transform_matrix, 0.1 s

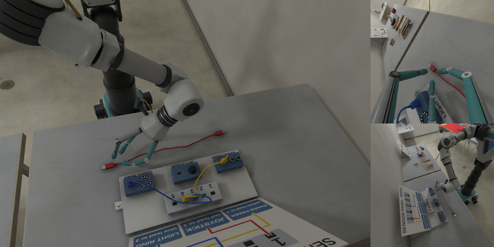R 538 -92 851, 0 -72 -69, -1 69 -72, 30, tips 0 -21 199, 18 11 200, -19 11 200. Camera 850 -62 1503, -46 28 -84, 39 92 9
matrix: -1.000 -0.007 0.003 0.538 -0.007 0.694 -0.720 -0.092 0.003 -0.720 -0.694 0.851; gripper: 0.030; thumb: 0.000 -0.021 0.199; index: 0.018 0.011 0.200; middle: -0.019 0.011 0.200

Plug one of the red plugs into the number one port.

matrix: -1.000 0.012 -0.015 0.538 0.019 0.699 -0.715 -0.106 0.002 -0.715 -0.699 0.837
